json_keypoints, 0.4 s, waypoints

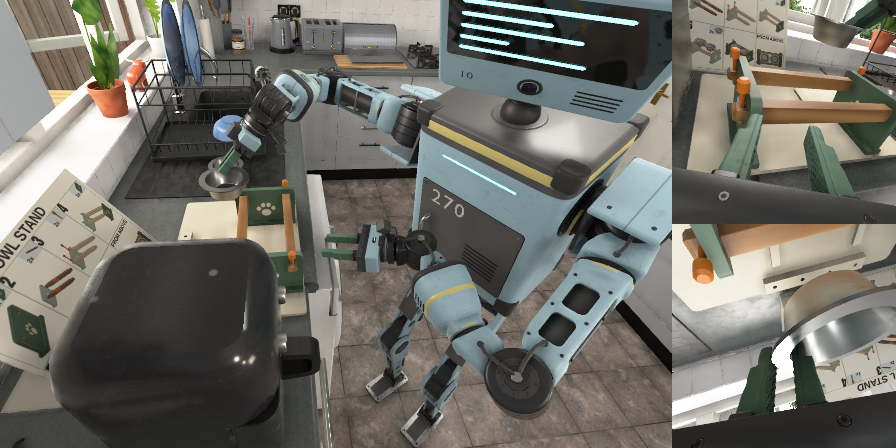R 449 -492 217, 66 -15 -73, 38 91 15, 16. L 346 -173 134, 63 -75 -17, -76 -64 1, 40. Base. Camera 724 281 708, -50 -57 -65, -78 62 5
{"right": {"points": [369.3, -473.3, 304.3, 442.2, -508.0, 213.8, 455.8, -475.1, 219.3]}, "left": {"points": [270.2, -82.4, 154.3, 323.4, -192.1, 134.0, 369.0, -153.6, 133.5]}, "base": [0.0, 0.0, 0.000]}

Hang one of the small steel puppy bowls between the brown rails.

{"right": {"points": [358.2, -362.4, 287.8, 438.6, -362.6, 198.2, 439.4, -342.3, 201.2]}}
